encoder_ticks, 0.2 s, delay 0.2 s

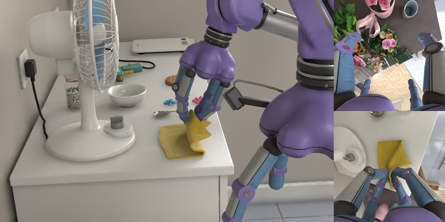R joints 29 12 83 46 -113 -91, 719 -363 885, 34 -5 -94, -54 80 -24, 4, tips 0 -13 177, 12 1 178, 2 10 176, -11 -4 176. L joints 54 0 61 116 152 -154, 736 258 990, 0 0 -100, 0 -100 0, 195, tips 0 110 179, 110 0 179, 0 -110 179, -110 0 179. Camera 1038 788 1376, -21 -91 -37, -97 24 -4
2382,2180,2991,2566,765,1012,4,0,-13,177,12,1,178,2,10,176,-11,-4,176,2660,2048,2738,3372,3778,301,195,0,110,179,110,0,179,0,-110,179,-110,0,179

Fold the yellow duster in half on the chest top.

2407,2171,2942,2538,800,987,0,0,3,166,-14,0,159,0,-14,159,12,0,160,2660,2048,2738,3373,3778,301,195,0,110,179,110,0,179,0,-110,179,-110,0,179
